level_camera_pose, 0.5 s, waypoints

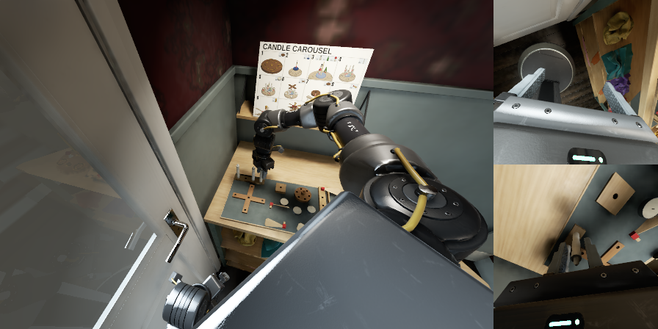R 74 664 568, 0 100 0, 53 0 -85, 32. L -110 689 91, 9 97 24, 72 -23 66, 110. Base. Head -38 47. Camera 749, 0 73 69, 100 0 0
R518666392500600500553500415032 L472672273509597524572477566110 B500500500 E500500

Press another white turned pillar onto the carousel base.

R518667392500600500553500415000
